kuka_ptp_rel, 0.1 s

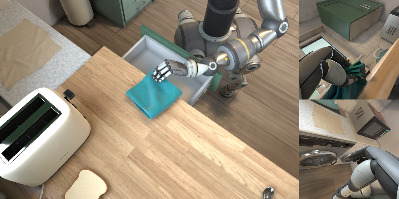R joints 108 23 -92 110 -119 87 -91, 550 22 1115, 1 0 -100, 100 0 1, 81, tips 13 -10 103, 18 89 104, 3 89 105, -11 90 102, -24 88 86. L joints -23 27 34 104 -20 19 45, 442 511 950, 86 23 -46, -50 14 -86, 6, tips 14 -27 105, 16 -45 106, 3 -44 106, -11 -39 102, -23 -40 92. Torso joints 264. Camera 481 965 1696, -1 -43 -90, -99 9 -4

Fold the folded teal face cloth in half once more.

L: PTP_REL {A1 -0.29, A2 -0.08, A3 -0.53, A4 0.36, A5 -0.17, A6 -0.72, A7 -0.03}
L: GRIP(0.0)
